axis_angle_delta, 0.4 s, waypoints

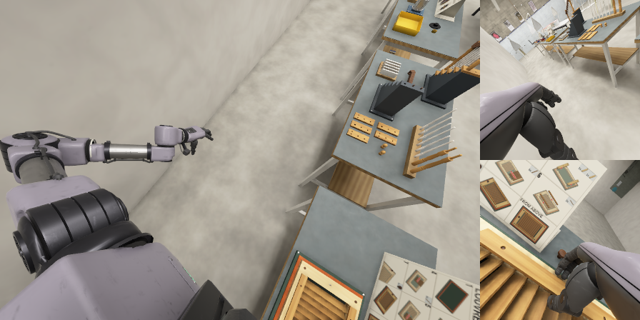R 143 -582 44, 1 2 -100, 18 -98 -1, 37, tips 15 19 125, 23 71 125, 5 72 125, -12 42 59, -27 39 54. L 361 437 260, 0 0 -100, -100 0 0, 96, tips 15 12 123, 26 -105 124, 5 -106 125, -16 -106 122, -40 -102 103. Base. Camera 204 40 954, 30 27 -92, 67 -74 0

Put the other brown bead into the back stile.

right position: 0.0 0.1 1.3; rotation: -0.93 0.36 -0.01 1.1; gripper: 3.7; thumb: 0.1 0.0 0.0; index: 0.0 0.1 0.0; middle: 0.0 0.1 0.0; ring: 0.0 -0.1 0.5; little: 0.0 -0.1 0.4
base: 0.0 0.0 0.0
